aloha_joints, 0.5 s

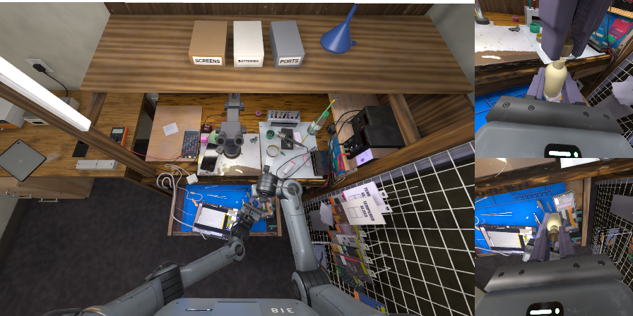R joints -3 -5 -7 95 -69 -95 -106, 353 -105 191, 0 0 -100, 3 -100 0, 22. L joints 0 -2 -70 50 41 15 -155, 359 -109 122, 84 -48 -26, -50 -87 0, 34. Torso joints 627. Base. Camera 216 0 1017, 36 0 -93, 1 -100 0
[0.008, -0.028, -1.227, 0.869, 0.707, 0.257, -2.707, 0.36, -0.056, -0.084, -0.116, 1.651, -1.208, -1.666, -1.856, 0.23, 0.627, 0.000, 0.000, 0.000]

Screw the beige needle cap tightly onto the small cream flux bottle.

[0.008, -0.027, -1.227, 0.870, 0.707, 0.257, -2.707, 0.00, -0.047, -0.056, -0.142, 1.634, -1.201, -1.637, -1.836, 0.00, 0.627, 0.000, 0.000, 0.000]
